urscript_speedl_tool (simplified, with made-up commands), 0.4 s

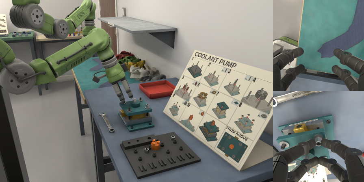R -45 385 875, 37 93 6, -16 0 99, 8, tips 19 -12 146, 18 12 146, -18 6 143, -18 -6 143. L -280 311 1434, 0 100 0, 86 0 51, 55, tips 19 35 146, 18 -36 146, -18 -35 147, -18 35 146. Base. Camera 481, 0 38 93, 100 1 0

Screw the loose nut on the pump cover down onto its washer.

right: speedl(in_tool([0.011, -0.027, -0.003, 0.79, 0.00, 1.96]), a=5)
right: rq_move(255)
right: set_thumb([0.000, -0.003, 0.003])
right: set_index([0.000, 0.003, 0.001])
right: set_middle([0.000, 0.004, 0.004])
right: set_ring([0.000, -0.002, 0.003])
left: speedl(in_tool([0.000, 0.000, 0.000, 0.00, 0.00, 0.00]), a=5)
left: rq_move(144)
left: set_thumb([0.000, 0.000, 0.000])
left: set_index([0.000, 0.000, 0.000])
left: set_middle([0.000, 0.000, 0.000])
left: set_ring([0.000, 0.000, 0.000])
set_base([0.000, 0.000, 0.000])
